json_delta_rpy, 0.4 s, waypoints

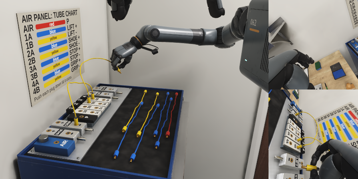R 556 -445 142, 45 -18 -88, 67 71 19, 0, tips 16 35 107, 25 56 109, 6 45 64, -14 42 57. L 421 331 441, 0 0 -100, -100 0 0, 96, tips 17 13 122, 29 -106 123, 6 -107 125, -18 -107 121. Base. Camera 460 652 453, 1 -94 -35, -100 -1 0

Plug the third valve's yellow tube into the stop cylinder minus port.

{"right": {"position": {"x": 27.4, "y": -13.7, "z": -11.0}, "rotation": {"roll": -5.4, "pitch": -14.7, "yaw": -13.2}, "grip": 0.01, "thumb": {"thumb_x": 1.7, "thumb_y": 6.9, "thumb_z": -2.9}, "index": {"index_x": -0.5, "index_y": -6.5, "index_z": -3.6}, "middle": {"middle_x": 0.0, "middle_y": 0.0, "middle_z": 0.2}, "ring": {"ring_x": 0.0, "ring_y": 0.0, "ring_z": -0.1}}, "left": {"position": {"x": 0.3, "y": 0.5, "z": 0.2}, "rotation": {"roll": 0.1, "pitch": 0.2, "yaw": 0.0}}}
